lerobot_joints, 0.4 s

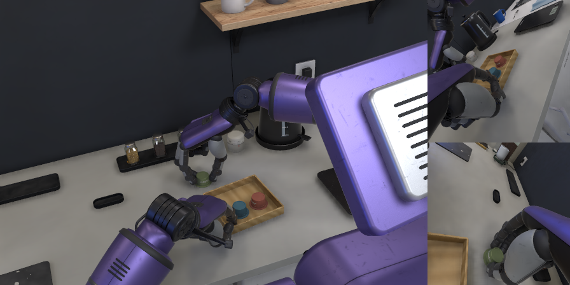R joints 92 -2 -86 49 97 -54 -21, 915 188 28, 3 3 -100, 39 92 4, 35, tips 26 50 218, 42 112 220, 11 111 219, -17 71 111, -37 69 100. L joints 39 51 -31 136 55 -79 23, 608 254 9, 7 -5 -100, -80 60 -9, 0, tips 57 -137 165, 50 -192 213, 9 -70 112, -18 -66 102, -39 -66 96. Torso joints 405. Camera -354 505 1069, 79 -23 -57, -32 -94 -7
{"right_j1.pos": 91.5, "right_j2.pos": -1.6, "right_j3.pos": -85.7, "right_j4.pos": 49.1, "right_j5.pos": 96.9, "right_j6.pos": -53.6, "right_j7.pos": -20.9, "right_grip.pos": 21, "right_thumb_x.pos": 25.7, "right_thumb_y.pos": 50.4, "right_thumb_z.pos": 217.8, "right_index_x.pos": 41.6, "right_index_y.pos": 111.7, "right_index_z.pos": 219.8, "right_middle_x.pos": 11.2, "right_middle_y.pos": 111.1, "right_middle_z.pos": 219.2, "right_ring_x.pos": -17.0, "right_ring_y.pos": 70.5, "right_ring_z.pos": 111.5, "right_little_x.pos": -37.1, "right_little_y.pos": 69.2, "right_little_z.pos": 100.5, "left_j1.pos": 38.6, "left_j2.pos": 51.3, "left_j3.pos": -31.2, "left_j4.pos": 135.7, "left_j5.pos": 55.2, "left_j6.pos": -79.4, "left_j7.pos": 23.2, "left_grip.pos": 0, "left_thumb_x.pos": 57.0, "left_thumb_y.pos": -136.6, "left_thumb_z.pos": 165.2, "left_index_x.pos": 50.1, "left_index_y.pos": -191.9, "left_index_z.pos": 213.1, "left_middle_x.pos": 9.3, "left_middle_y.pos": -70.4, "left_middle_z.pos": 111.6, "left_ring_x.pos": -17.5, "left_ring_y.pos": -65.9, "left_ring_z.pos": 102.4, "left_little_x.pos": -38.7, "left_little_y.pos": -66.1, "left_little_z.pos": 95.8, "t1.pos": 405.0}

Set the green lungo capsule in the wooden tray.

{"right_j1.pos": 94.2, "right_j2.pos": 1.2, "right_j3.pos": -83.5, "right_j4.pos": 53.3, "right_j5.pos": 100.8, "right_j6.pos": -58.0, "right_j7.pos": -25.4, "right_grip.pos": 12, "right_thumb_x.pos": 27.7, "right_thumb_y.pos": 63.3, "right_thumb_z.pos": 214.9, "right_index_x.pos": 40.6, "right_index_y.pos": 105.0, "right_index_z.pos": 217.5, "right_middle_x.pos": 11.2, "right_middle_y.pos": 107.3, "right_middle_z.pos": 217.5, "right_ring_x.pos": -17.9, "right_ring_y.pos": 71.5, "right_ring_z.pos": 104.0, "right_little_x.pos": -36.5, "right_little_y.pos": 70.7, "right_little_z.pos": 94.2, "left_j1.pos": 40.5, "left_j2.pos": 50.1, "left_j3.pos": -33.0, "left_j4.pos": 134.7, "left_j5.pos": 55.5, "left_j6.pos": -82.6, "left_j7.pos": 23.3, "left_grip.pos": 0, "left_thumb_x.pos": 57.2, "left_thumb_y.pos": -137.0, "left_thumb_z.pos": 164.9, "left_index_x.pos": 50.1, "left_index_y.pos": -185.9, "left_index_z.pos": 215.1, "left_middle_x.pos": 9.3, "left_middle_y.pos": -70.2, "left_middle_z.pos": 111.4, "left_ring_x.pos": -17.6, "left_ring_y.pos": -65.9, "left_ring_z.pos": 102.3, "left_little_x.pos": -38.3, "left_little_y.pos": -66.1, "left_little_z.pos": 95.7, "t1.pos": 404.7}
